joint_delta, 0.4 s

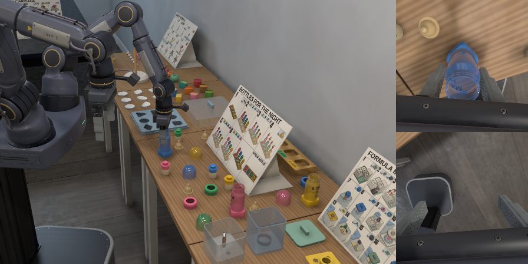R joints 15 7 -1 91 -20 77 -12, 398 -389 406, 0 0 -100, 0 -100 0, 110. L joints -9 58 -8 96 -27 31 26, 487 147 79, 0 0 -100, -3 -100 0, 51. Torso joints 595. Base. Camera 701 -1424 954, -4 88 -47, 100 6 3

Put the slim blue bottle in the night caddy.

L498494501502501506500489
